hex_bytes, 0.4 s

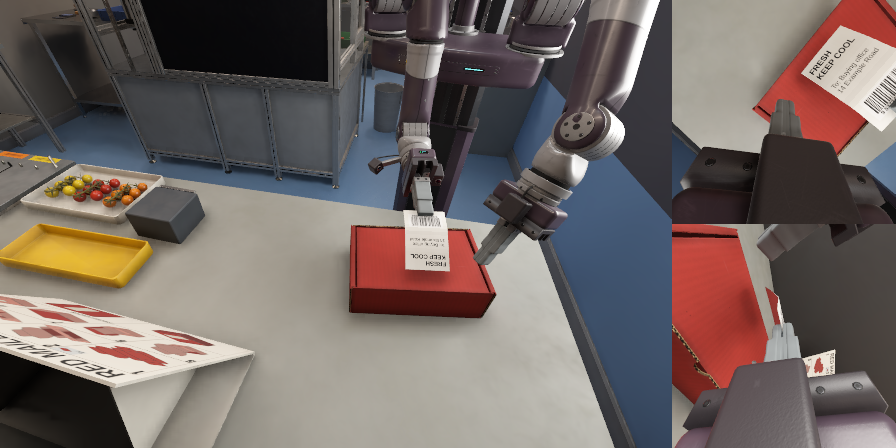R 166 365 433, -4 22 -97, 0 -98 -22, 0. L 253 387 341, -39 90 -20, -46 0 89, 0. Base. Camera 527, 0 68 74, 100 0 0

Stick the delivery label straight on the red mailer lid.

7E67F381A800800800FE98167FC81A800800800FFF77F84B7C6
